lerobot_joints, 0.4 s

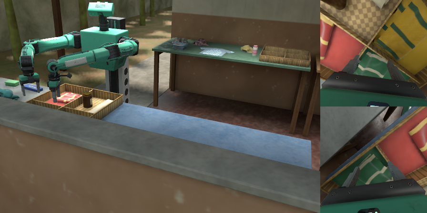R joints 91 20 -89 63 90 -91 -20, 745 -135 137, 1 0 -100, -89 46 -1, 81. L joints 100 12 -108 59 106 -81 -19, 743 69 135, 0 0 -100, 90 44 1, 81. Torso joints 557. Base. Camera 2147 1338 903, -84 -34 -41, -39 92 2
{"right_j1.pos": 90.6, "right_j2.pos": 20.3, "right_j3.pos": -89.3, "right_j4.pos": 63.0, "right_j5.pos": 89.6, "right_j6.pos": -90.7, "right_j7.pos": -19.7, "right_grip.pos": 74, "left_j1.pos": 99.6, "left_j2.pos": 11.6, "left_j3.pos": -108.0, "left_j4.pos": 58.8, "left_j5.pos": 105.9, "left_j6.pos": -81.2, "left_j7.pos": -19.2, "left_grip.pos": 74, "t1.pos": 557.3, "forward.pos": 0.0, "left.pos": 0.0, "turn_left.pos": 0.0}

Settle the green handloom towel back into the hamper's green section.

{"right_j1.pos": 93.1, "right_j2.pos": 22.9, "right_j3.pos": -89.4, "right_j4.pos": 67.4, "right_j5.pos": 91.3, "right_j6.pos": -92.5, "right_j7.pos": -1.8, "right_grip.pos": 79, "left_j1.pos": 103.6, "left_j2.pos": 15.5, "left_j3.pos": -109.8, "left_j4.pos": 64.4, "left_j5.pos": 108.4, "left_j6.pos": -81.6, "left_j7.pos": -2.4, "left_grip.pos": 79, "t1.pos": 554.6, "forward.pos": 0.0, "left.pos": -0.1, "turn_left.pos": 0.0}
